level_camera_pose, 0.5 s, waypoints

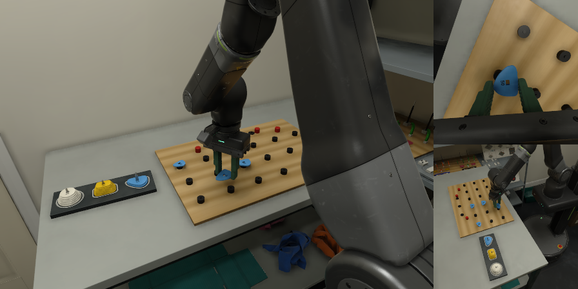R 18 446 593, 0 100 0, -86 0 51, 37. Base. Camera 519, -1 52 85, 100 2 0
R504612398500600500414500551037 B500500500

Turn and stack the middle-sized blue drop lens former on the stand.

R456610405500600500455500589033
